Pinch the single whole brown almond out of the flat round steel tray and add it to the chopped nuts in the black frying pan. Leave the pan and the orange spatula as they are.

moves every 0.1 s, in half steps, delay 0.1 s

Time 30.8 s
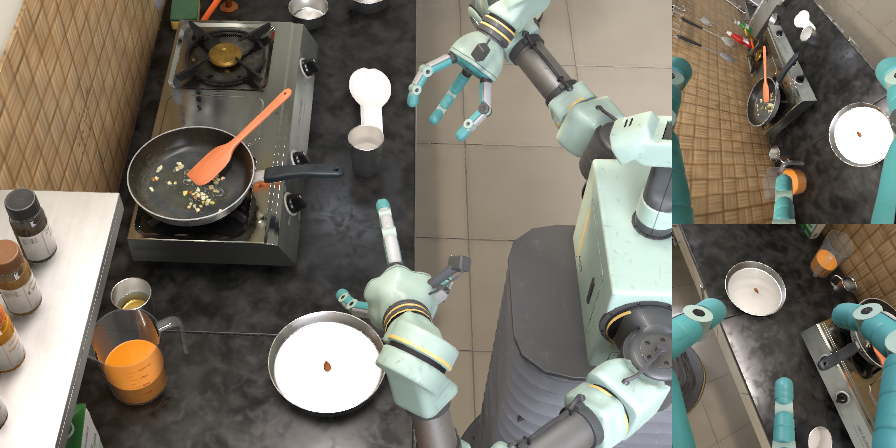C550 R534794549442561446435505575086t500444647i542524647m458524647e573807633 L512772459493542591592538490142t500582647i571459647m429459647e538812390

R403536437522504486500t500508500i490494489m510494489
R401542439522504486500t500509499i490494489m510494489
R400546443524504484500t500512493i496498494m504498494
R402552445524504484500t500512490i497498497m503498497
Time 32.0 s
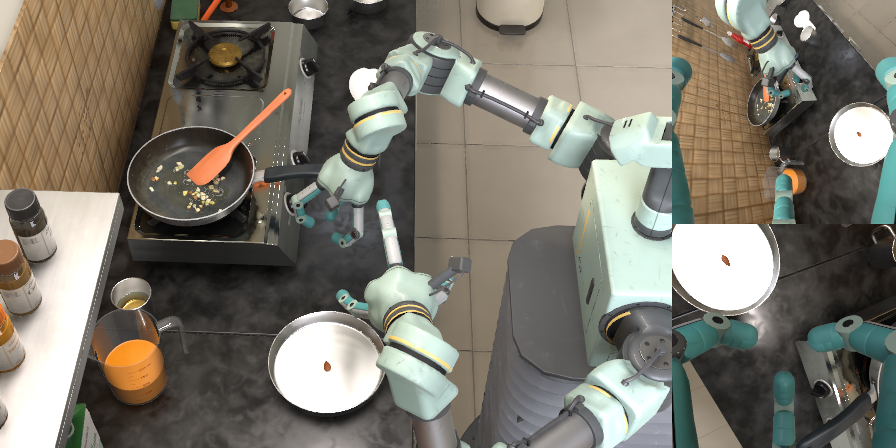C550 R487831519463591482439491579038t500471634i523513631m477513631e536800592 L512772459493542591592538490142t500582647i571459647m429459647e538812390

R505606441507500491500
R515604439505500493500
R523604440503500493500
R527600439501500494500
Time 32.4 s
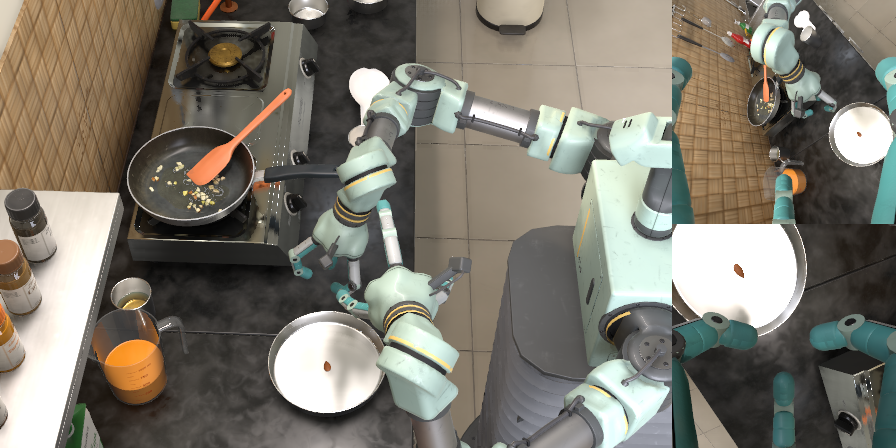C550 R488851508469594486439492579044t500470633i526515633m474515633e530810582 L512772459493542591592538490142t500582647i571459647m429459647e538812390

R529590443501500496500e482568450
R526576449e485560458
R522556462
R518540473
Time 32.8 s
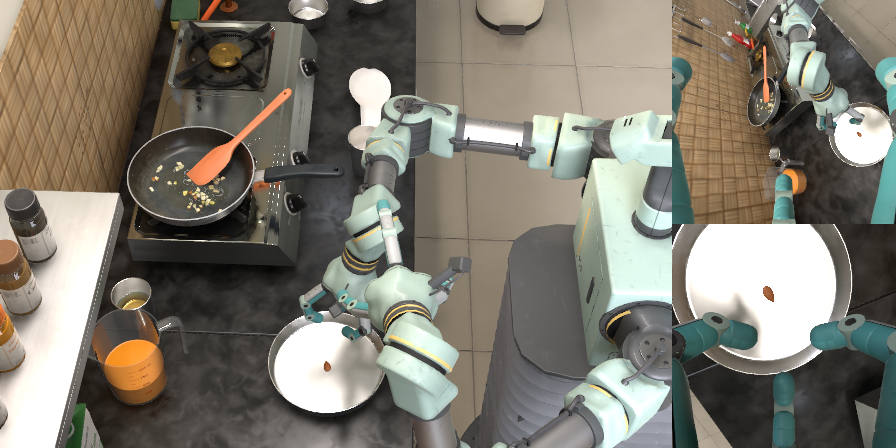C550 R492867498472595487438492578044t500470633i526515633m474515633e527821573 L512772459493542591592538490142t500582647i571459647m429459647e538811390

R512518484
hold
R502500502500500498500
R502498502
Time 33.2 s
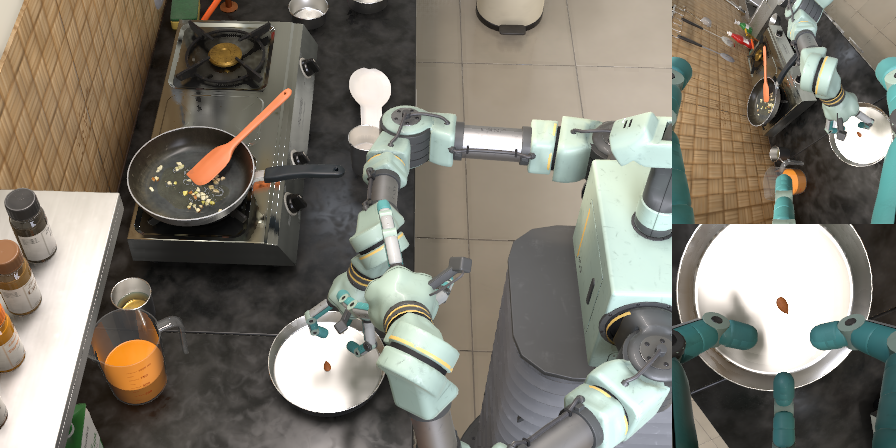C550 R494871495471595487438492578044t500470633i526515633m474515633e526825570 L512772459493542591592538490142t500582647i571459647m429459647e538811390

R502498502
hold
hold
R503496504
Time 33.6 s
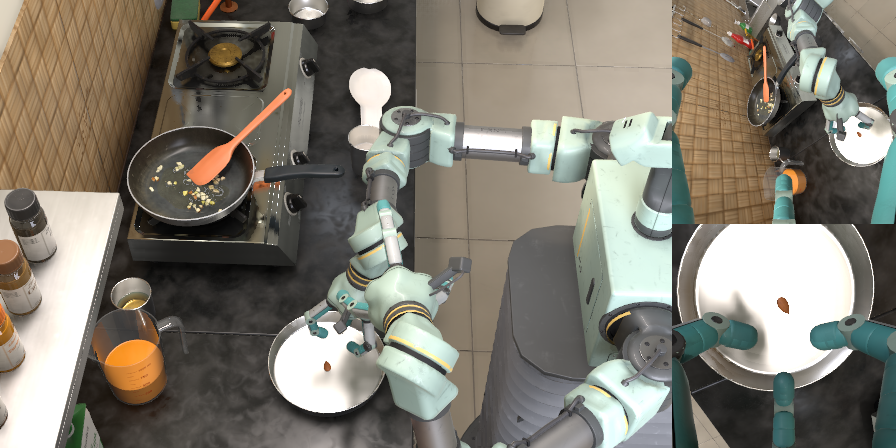C550 R494871495472595487438493578044t500470633i526515633m474515633e526825570 L512772459493542591592538490142t500582647i571459647m429459647e538812390

R505494505
hold
hold
hold
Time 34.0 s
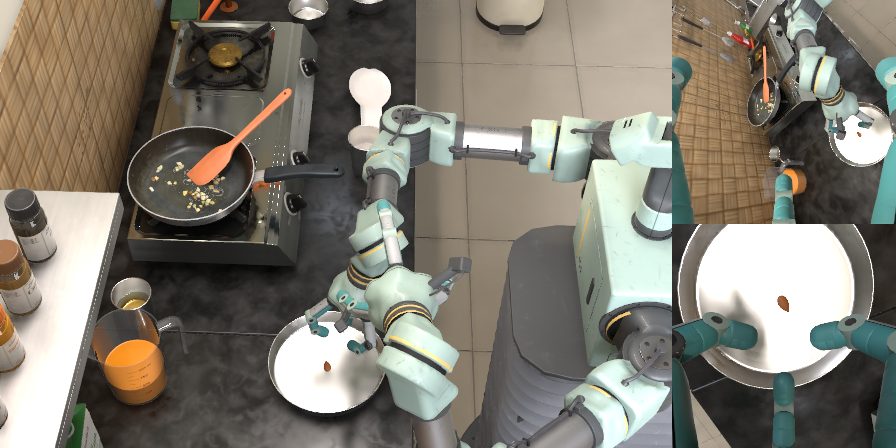C550 R494871495472595487438493578044t500470633i526515633m474515633e526824570 L512772459493542591592538490142t500582647i571459647m429459647e538812390

R495508497503500493500t500504500i498499500m502499500
R489520492506500487500t500504499i497498499m503498499
R482532489509500478500t500508496i490494495m510494495
R480538487512500474500t500501499i498499499m502499499
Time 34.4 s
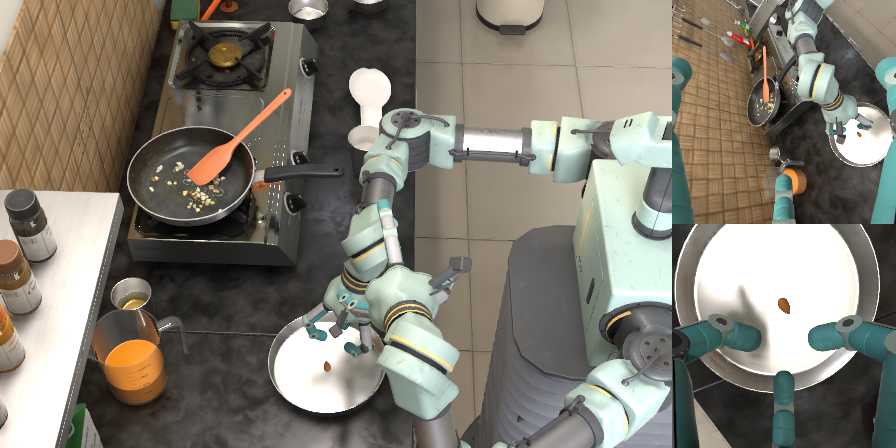C550 R493874494477597489438494578038t500473632i524514632m476514632e526825568 L512772459493542591592538490142t500582647i571459647m429459647e538812390

R480544487514500471500t500505498i493496497m507496497
R480546489514502471500t500498502i503502503m497502503
R486548490511502478500
R491548493506500487500
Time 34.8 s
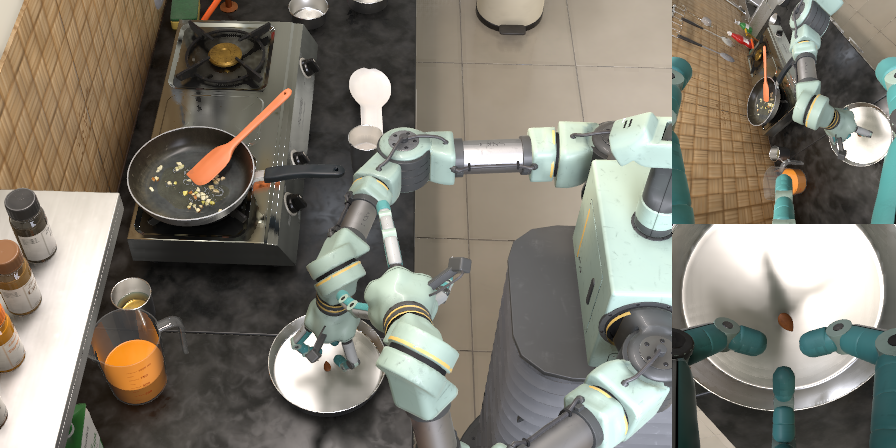C550 R489882492496600498438499578030t500476631i520511631m480511631e525825557 L512772458493542591592538490142t500582647i571459647m429459647e538812390

R495544497503500495500
R498536500
R502526502500500500500
R502516502
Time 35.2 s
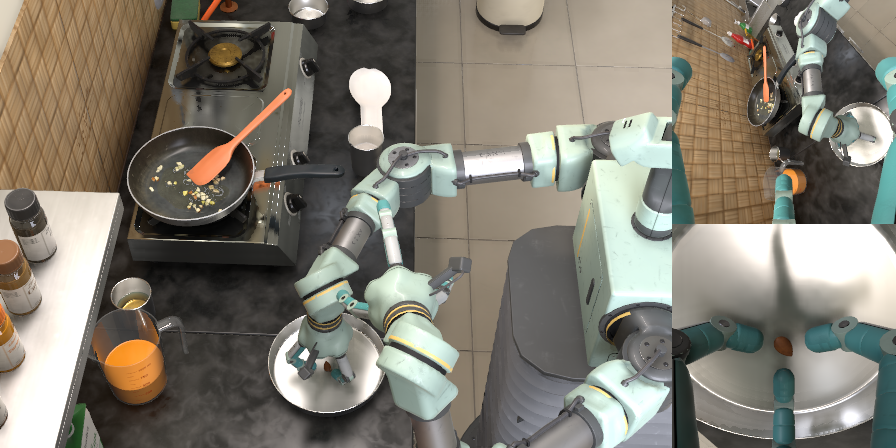C550 R488890491500600500438500578036t500474632i522513633m478513633e525829551 L512772459493542591592538490142t500582647i571459647m429459647e538811390

hold
hold
hold
Rt500505500i496498500m504498500
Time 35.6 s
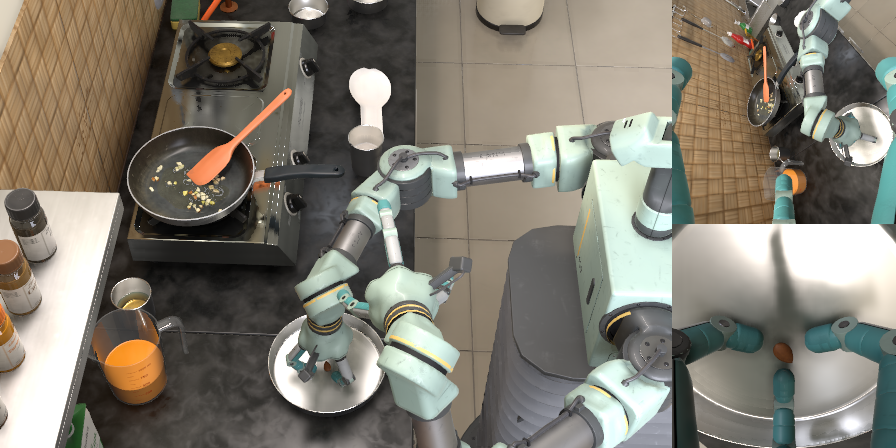C550 R488892491500600500438500578036t500474632i522513633m478513633e525830551 L512772459493542591592538490142t500582647i571459647m429459647e538812390

Rt500506500i496497500
Ri496497500m504498500
Rt500503500i496498500m504498500
Rt500502500i496498500m504498500
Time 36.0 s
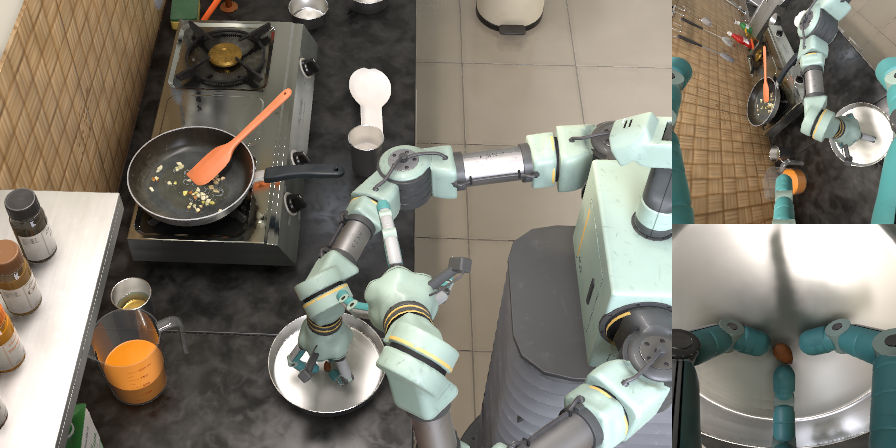C550 R488892491500600500438500578026t500480632i518510632m482511632e525831551 L512772459493542591592538490142t500582647i571459647m429459647e538812390

R503500504t500503500i496498500m504498500
Rt500503500i496498500m504498500
Rt500503500i496498500m504498500
R502500502t500503500i496498500m504498500
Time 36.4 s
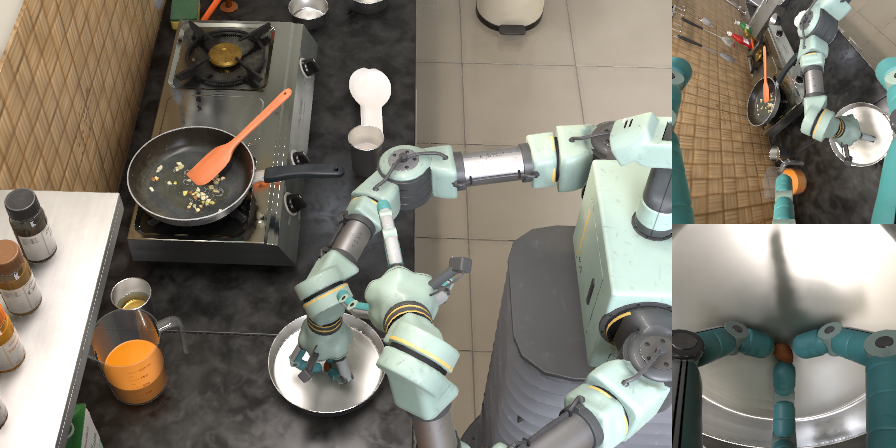C550 R488892491500600500438500578016t500484632i513508632m486508632e525831551 L512772459493542591592538490142t500582647i571459647m429459647e538812390

Rt500504501i496498501m503498501
Ri500500501m499500501
Rt500500499i498499498m502499498
Rt500501497i496497496m504497496
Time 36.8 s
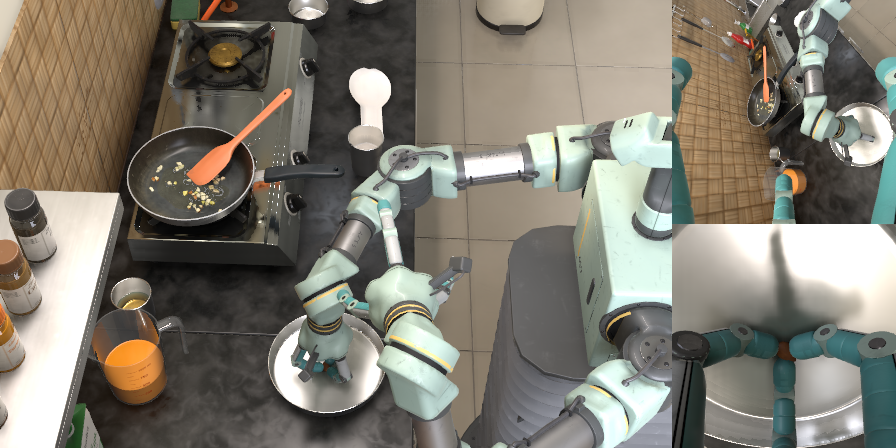C550 R488892491500600500438500578012t500486633i511507633m488507633e525831551 L512772459493542591592538490142t500582647i571459647m429459647e538812390

Rt500501498
Rm504498498
Ri497498499
hold
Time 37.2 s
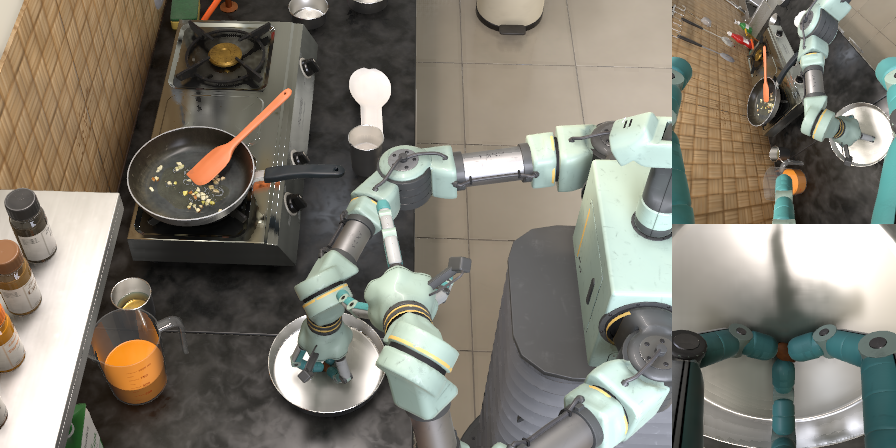C550 R488892491500600500438500578011t500486631i511506631m488506631e525831551 L512772459493542591592538490142t500582647i571459647m429459647e538812390

R504492501
R504484501m504499498
R502470502500500502500
R501454504499500504500
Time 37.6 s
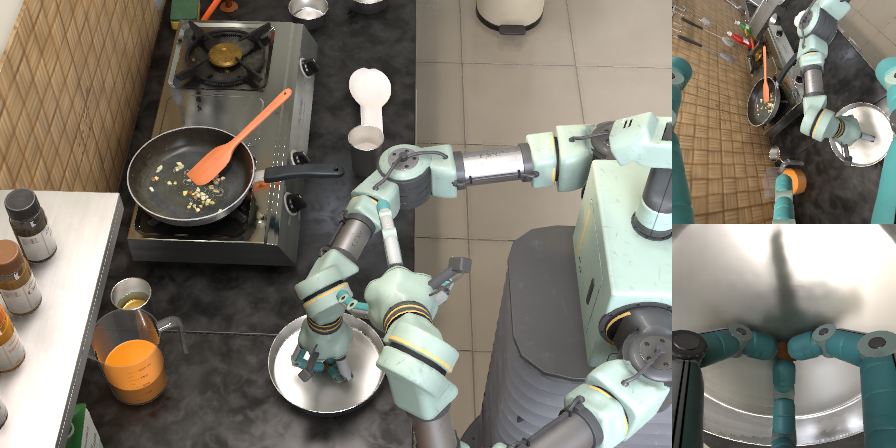C550 R488891491500600500438500578010t500486631i511506632m489506632e525830551 L512772459493542591592538490142t500582647i571459647m429459647e538812390

R501436506496500511500
R501422508490500516500
R496406513489500522500
R491394518488500526500e504456550
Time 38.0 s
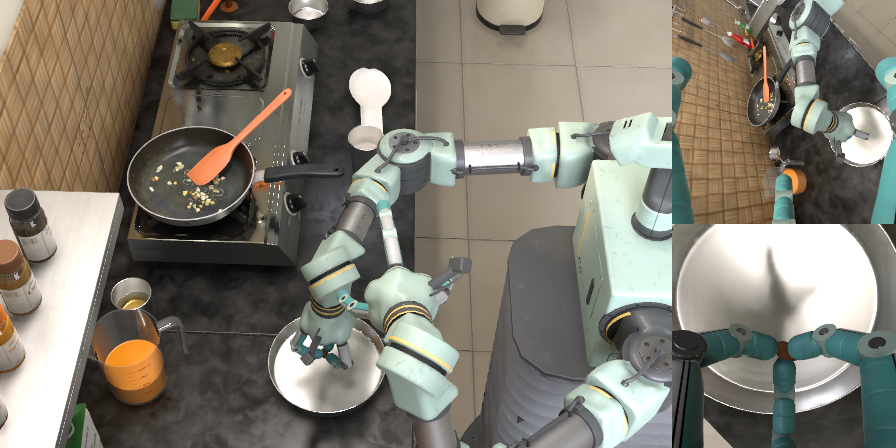C550 R487879492493600496438498578010t500486631i511506632m489507632e525824555 L512772458493542591592538490142t500582647i571459647m429459647e538812390

R482386527489500530500
R473386537489500530500i496499497
R461390549491500530500
R451400559492500528500
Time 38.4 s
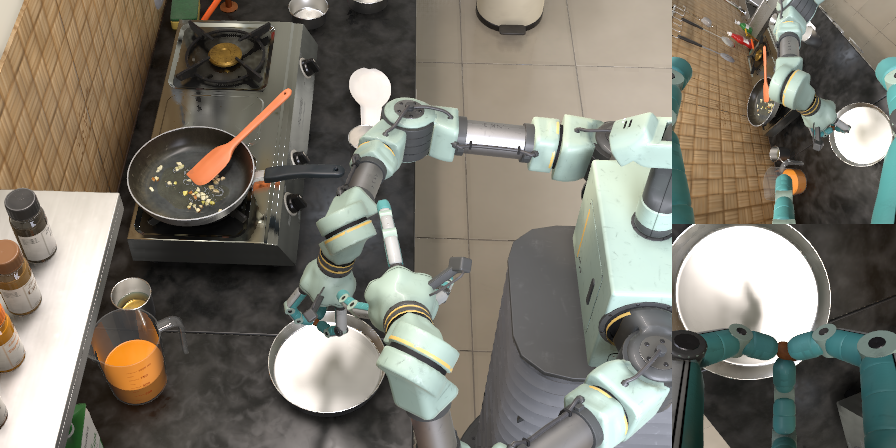C550 R483859496474596489439492579010t500486631i511506632m489507632e526815565 L512772459493542591592538490142t500582647i571459647m429459647e538812390

R442412566496500523500
R435424573499502518500i496499498
R428436580503502516500
R423446585505502515500e510480523
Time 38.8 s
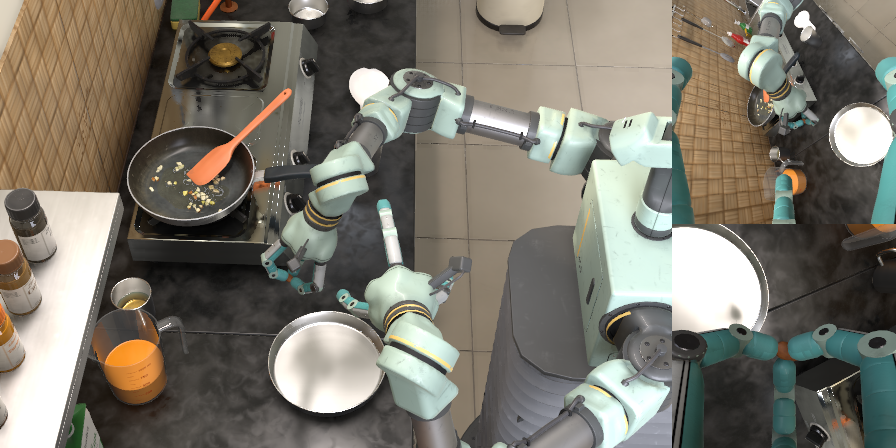C550 R471844508461591487441486579010t500486631i511506632m489507632e529806574 L512772459493542591592538490142t500582647i571459647m429459647e538812390

R421456588506502515500e507492517
R419464590505502519500
R420474592505504521500
R418480592506504525500
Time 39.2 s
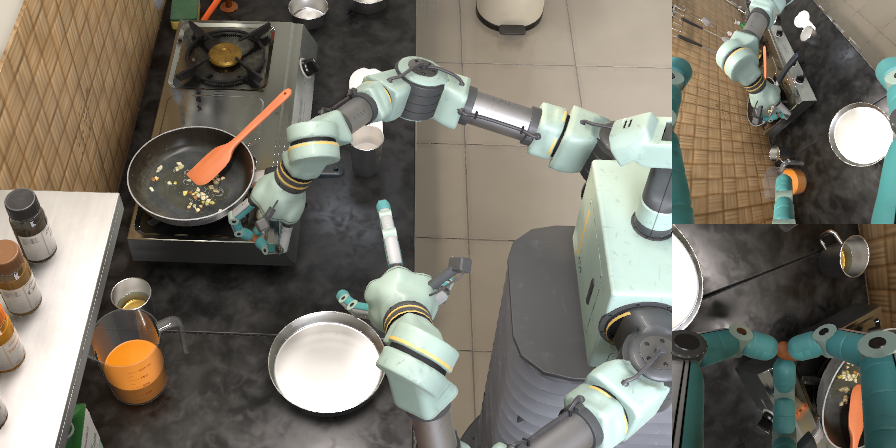C550 R456836524452587491444477579010t500486631i511506632m489507632e531803579 L512772459493542591592538490142t500582647i571459647m429459647e538812390

R418488592506504525500
R418494592508502527500
R418502592508504525500
R420506592510504525500
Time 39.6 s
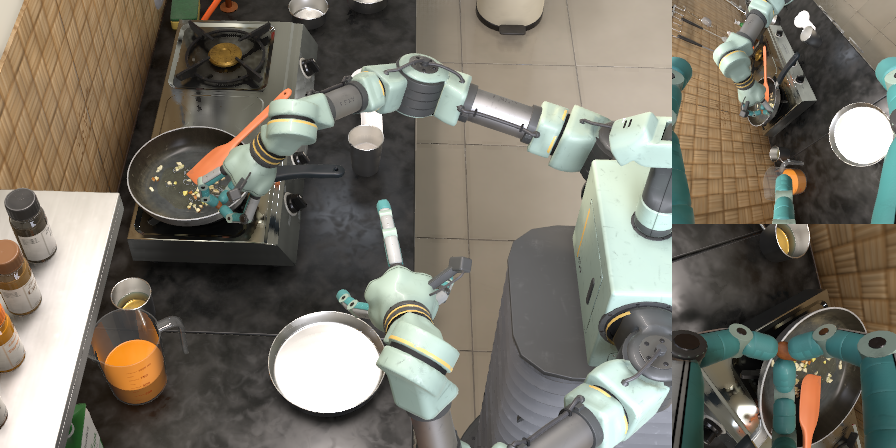C550 R440834541439579496450465579010t500486631i511506632m489507632e531805583 L512772459493542591592538490142t500582647i571459647m429459647e538812390

R424510585509504521500
R431516578509502517500
R441520564506502511500
R454522552505502507500
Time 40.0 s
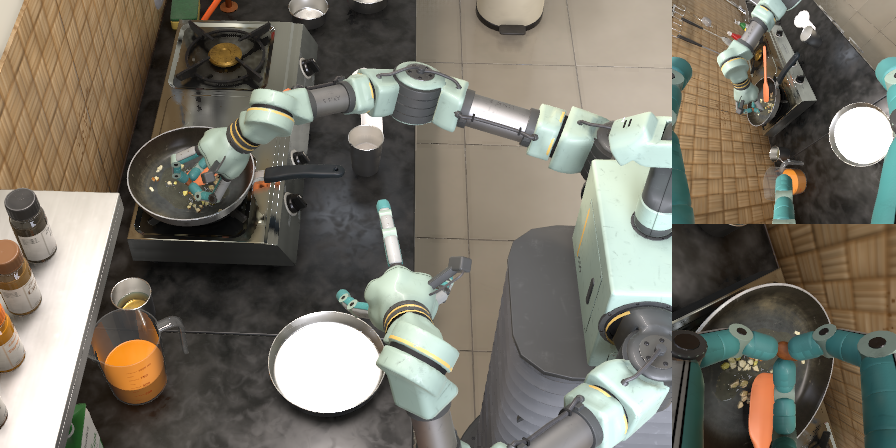C550 R425837557430571501456456578010t500486631i511506632m489507632e531810583 L512772459493542591592538490142t500582647i571459647m429459647e538812390

R466522540505502505500i496499497
R478518528
R491510518
Rt500501500
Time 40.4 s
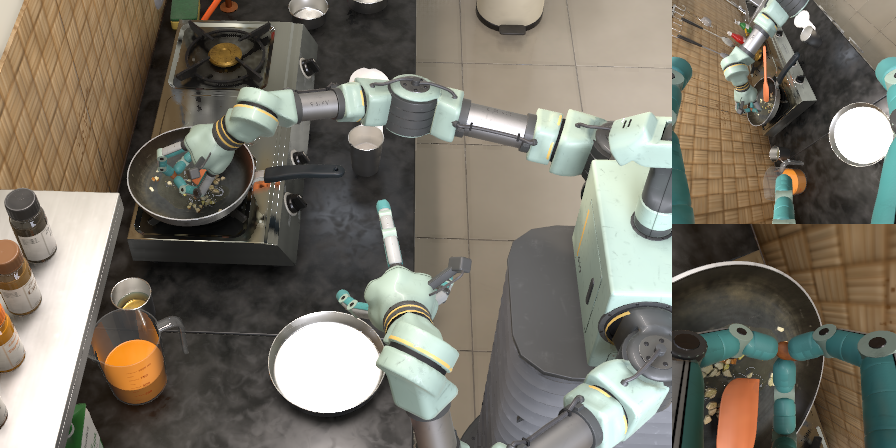C550 R418841564428570504458453577010t500486631i511506632m489507632e529813578 L512772459493542591592538490142t500582647i571459647m429459647e538812390

hold
R504498501
hold
hold
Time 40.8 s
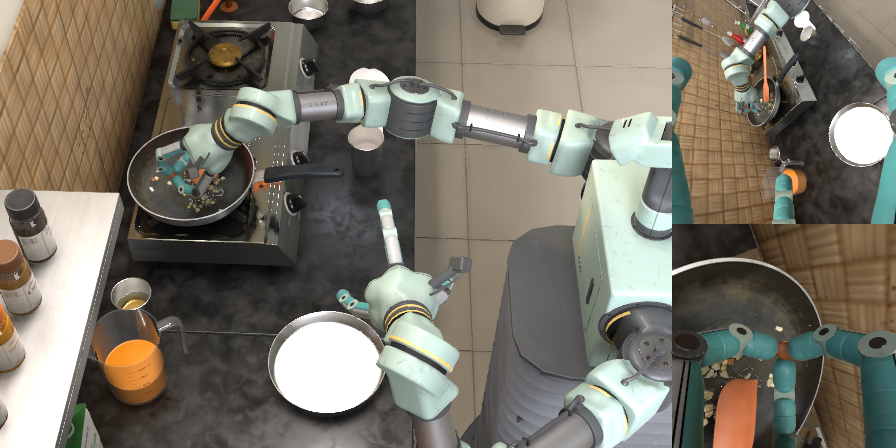C550 R418841564428569504458452577010t500486632i511506632m489507632e528813577 L512772459493542591592538490142t500582647i571459647m429459647e538812390

R504510499500502500500
R500524498
R500540498500500498500
R498546500498500498500t500501499
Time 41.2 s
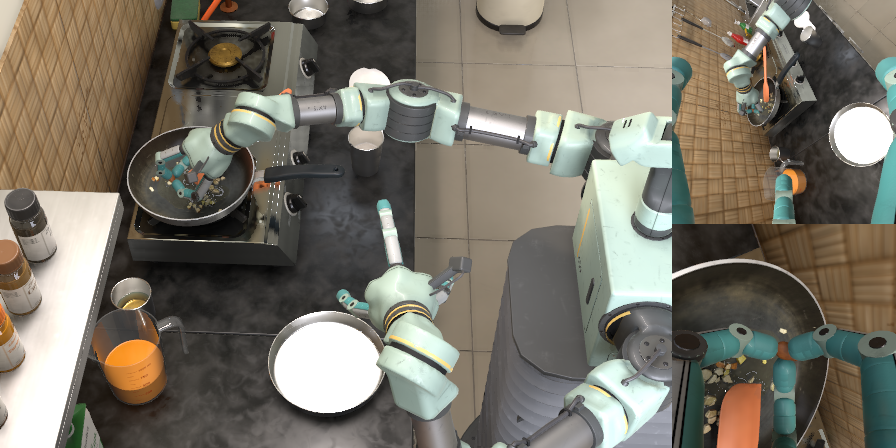C550 R417844564428570504458452577010t500486632i511506632m489507632e528814576 L512772459493542591592538490142t500582647i571459647m429459647e538812390

R502550500
R502548500
R504538501500500500500
R506530501
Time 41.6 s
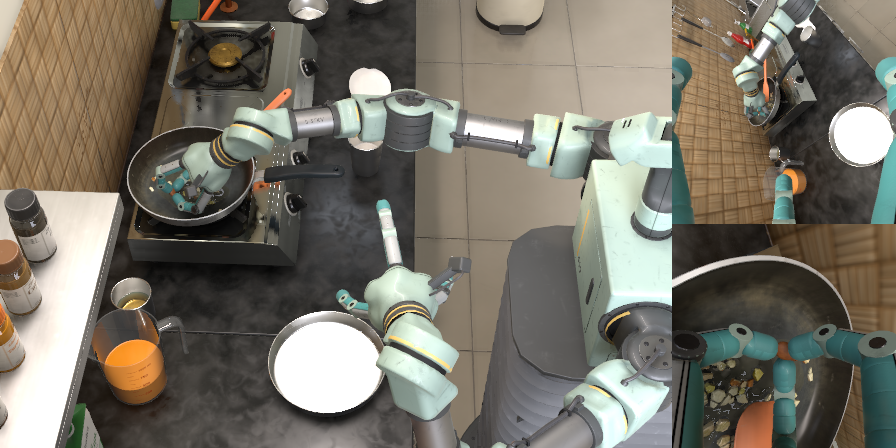C550 R416853563429570504458454578010t500486631i511506632m489507632e527819575 L512772459493542591592538490142t500582647i571459647m429459647e538812390

R506518501
R506512501
hold
R506504501m503498498
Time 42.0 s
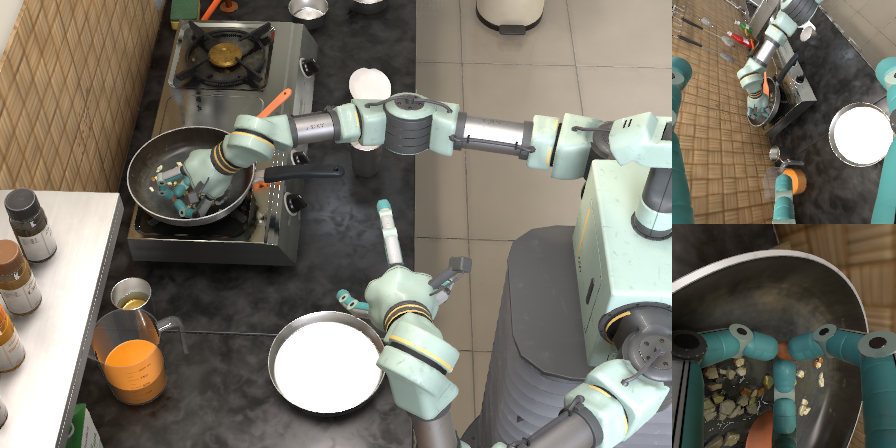C550 R416857563429570503458453578010t500486631i511506632m489507632e527822575 L512772459493542591592538490142t500582647i571459647m429459647e538812390

hold
hold
hold
R505502503i497499499m502499499
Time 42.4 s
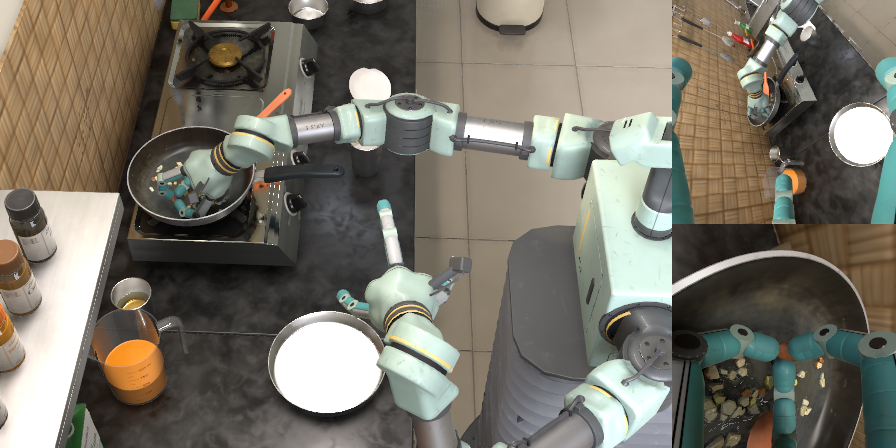C550 R416857563429570503458454578010t500487631i511507632m489506632e527822575 L512772459493542591592538490142t500582647i571459647m429459647e538812390

R505500503i499500500m501500500
R505498503t500499500i501500500m499501500
Rt500497500i502501500m498501500
R506496501t500496500i504502500m496502500
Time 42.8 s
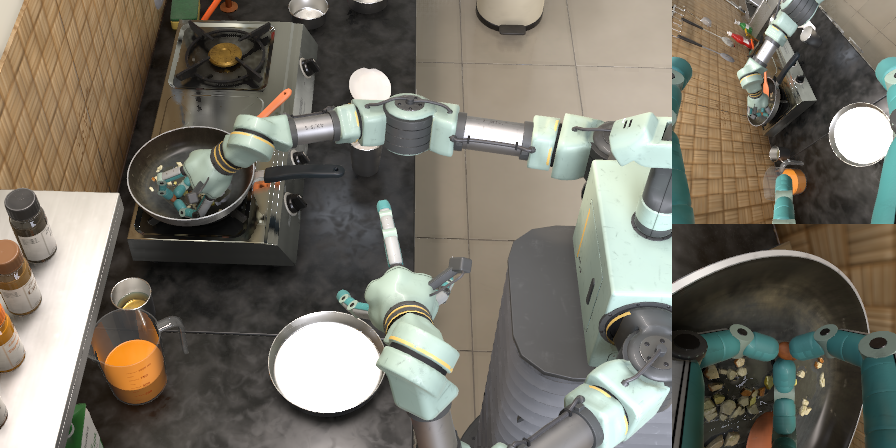C550 R416857563429571503458454578011t500486631i511507632m489507632e527822575 L512772458493542591592538490142t500582647i571459647m429459647e538812390

R506494501t500493501i506503500m494503500
R506486501t500483502i512507500m488507500
R506478501t500476507i518510508m482510508
R508462501t500470512i518510511m482510511
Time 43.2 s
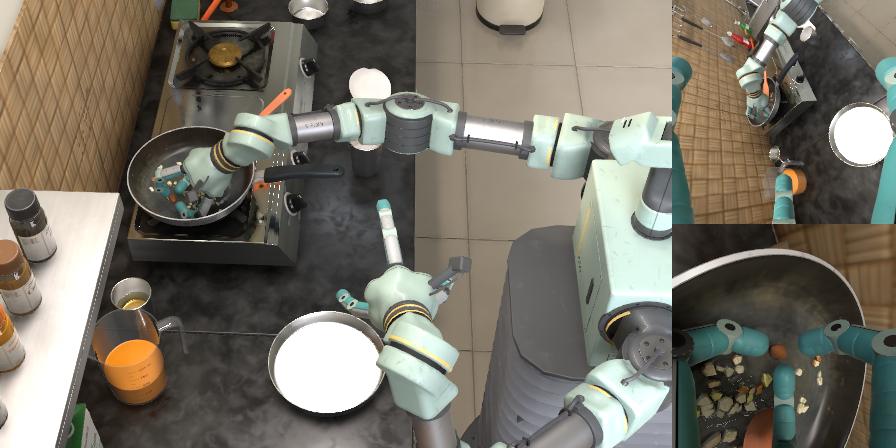C550 R416855564429571503458454578033t500474632i520512632m480512632e527821575 L512772459493542591592538490142t500582647i571459647m429459647e538812390

R512446500500500500500t500476510i512507509m488507509
R522424500500500498500t500491505
R535410501501500494500t500505501
R549402500500500486500t500510500
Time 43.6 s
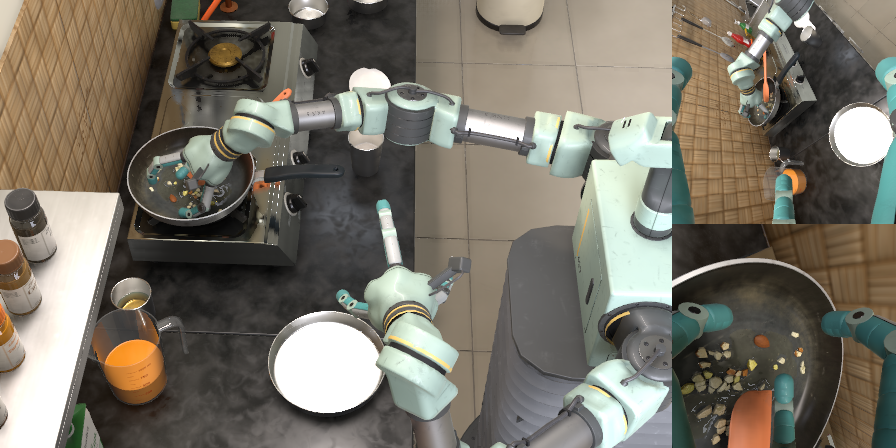C550 R418846563430571503457454578072t500450644i535520643m465520643e528816576 L512772459493542591592538490142t500582647i571459647m429459647e538812390

R561404498498500478500t500508499e505434483
R566418497498500478500t500503500
R564436498499500482500t500501500
R555456499
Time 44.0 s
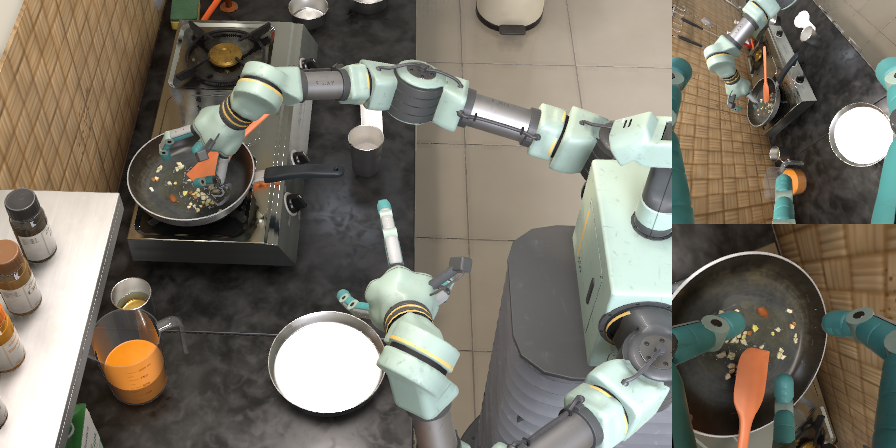C550 R430829562439580503452460578066t500458643i536521643m465521643e531802579 L512772458493542591592538490142t500582647i571459647m429459647e538812390

R545470501499500494500
R529484501
hold
hold
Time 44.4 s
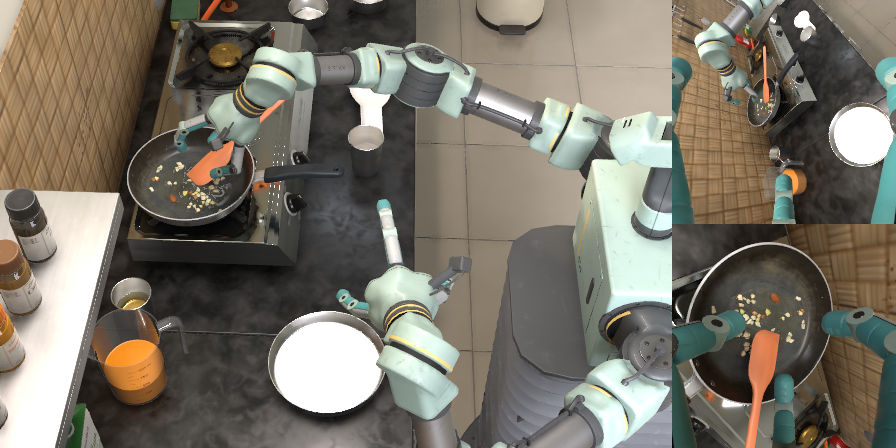C550 R435825563441581503451461578066t500459643i536521643m465521643e533800583 L512772459493542591592538490142t500582647i571459647m429459647e538812390

hold
hold
hold
R506498501
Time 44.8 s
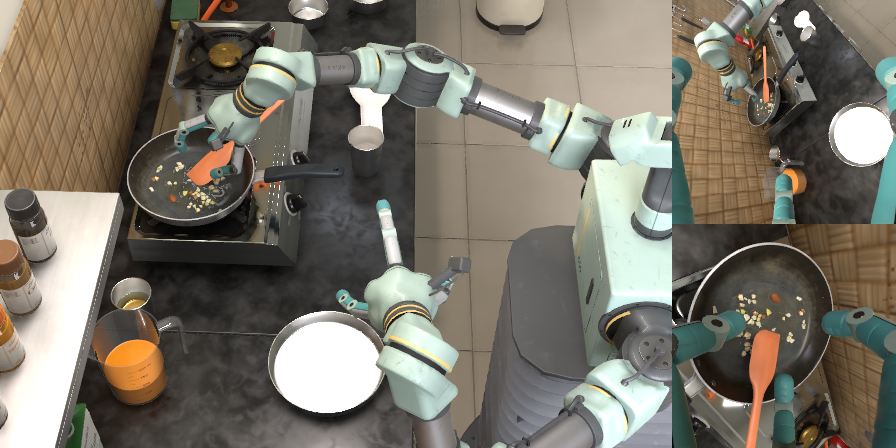C550 R435825562442581503451462578066t500459643i536521643m465521643e533800583 L512772459493542591592538490142t500582647i571459647m429459647e538812390

hold
hold
R504498501
hold
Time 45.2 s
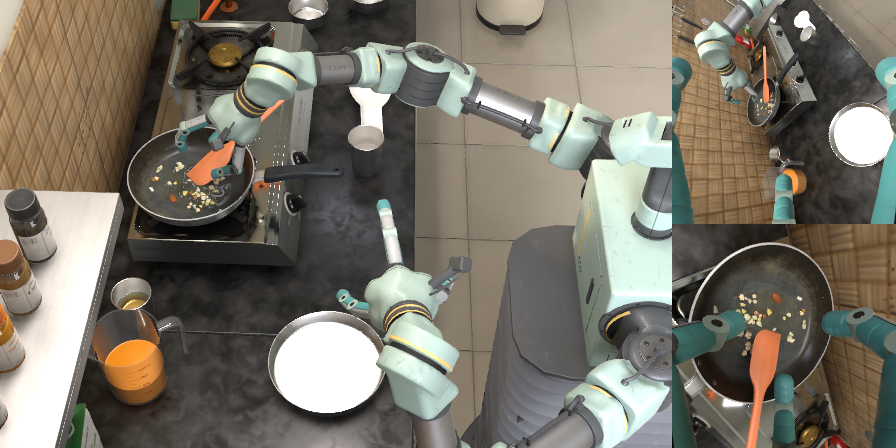C550 R435825562442581503451462578066t500459643i536521643m465521643e533800583 L512772459493542591592538490142t500582647i571459647m429459647e538812390

hold
hold
hold
hold
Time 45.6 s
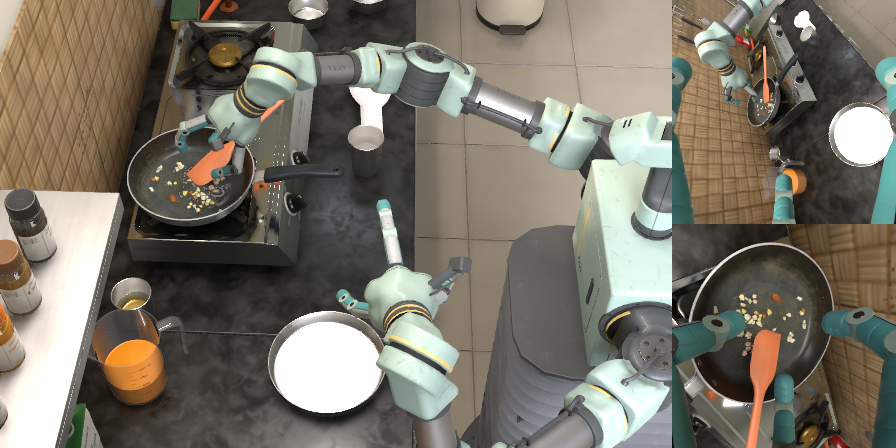C550 R435825562442581503451462578066t500459643i536521643m465521643e533800584 L512772459493542591592538490142t500582647i571459647m429459647e538812390

hold
hold
hold
hold
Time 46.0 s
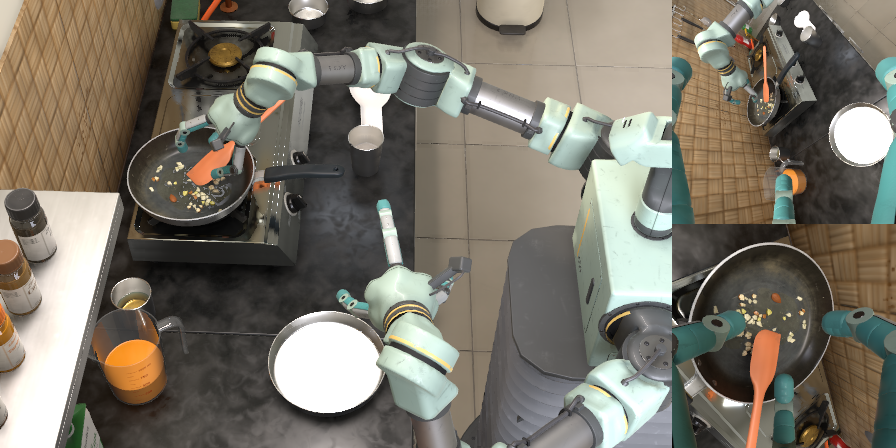C550 R435825562442581503451462578066t500459643i536521643m465521643e533800584 L512772459493542591592538490142t500582647i571459647m429459647e538812390

hold
hold
hold
hold
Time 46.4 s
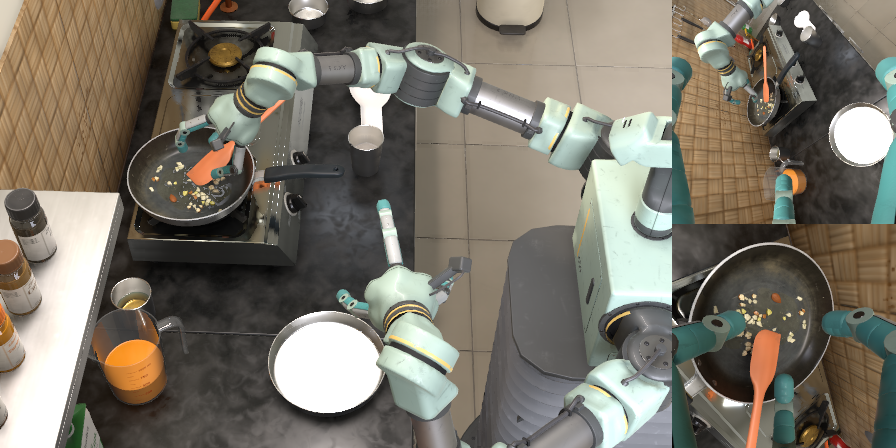C550 R435825562442581503451462578066t500459643i536521643m465521643e533800584 L512772459493542591592538490142t500582647i571459647m429459647e538812390

hold
hold
hold
hold
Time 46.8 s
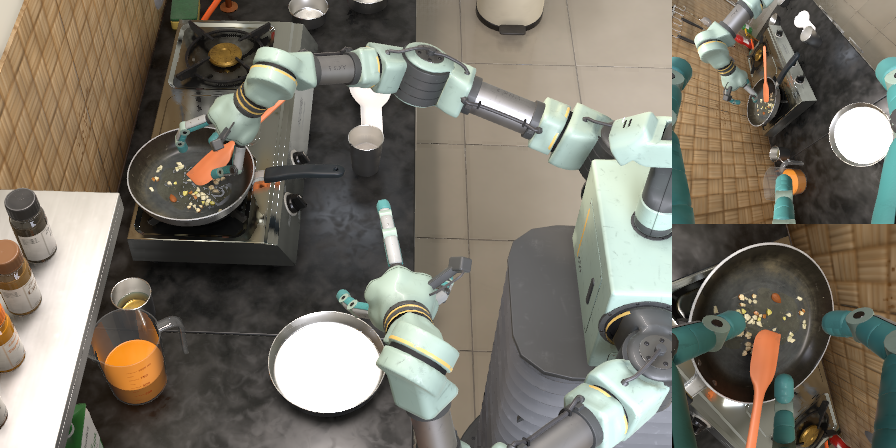C550 R435825562442581503451462578066t500459643i536521643m465521643e533800584 L512772459493542591592538490142t500582647i571459647m429459647e538812390

done
